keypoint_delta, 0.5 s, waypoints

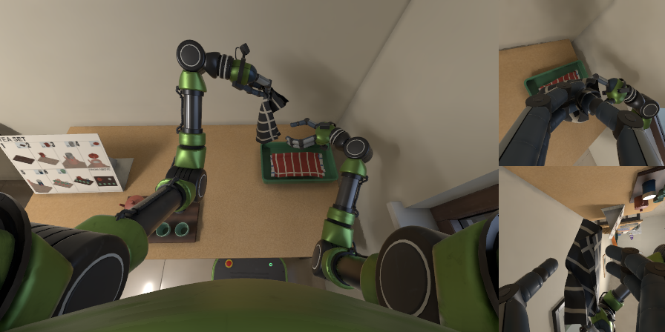R 163 588 470, -90 33 29, -30 0 -95, 59, tips 0 -39 146, 12 37 147, -12 38 146. L 54 433 518, 68 70 24, 71 -53 -47, 0, tips 0 4 144, 12 -5 148, -12 -5 147. Base. Camera 1655, 0 88 48, 100 0 0

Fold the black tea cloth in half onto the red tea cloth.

R475510500499500496501500504t500501500i500499500m500500500 L501500499499501502499501502t500473482i500527484m500524486 B500500500
